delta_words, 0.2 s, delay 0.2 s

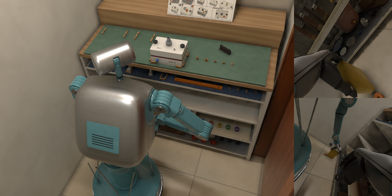R -148 1570 1121, -7 100 5, -78 -9 62, 26, tips 15 26 125, 21 67 125, 4 67 125. L -468 1839 1330, -15 98 11, -37 4 -93, 96, tips 14 7 124, 21 -105 124, 4 -104 127. Base. Camera 1984, -8 74 66, 99 10 0

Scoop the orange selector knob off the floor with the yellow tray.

R close 1t500500500i500500500m500500500 L down 4 away 1 close 14t500476503i500512502m500515501 B500500500
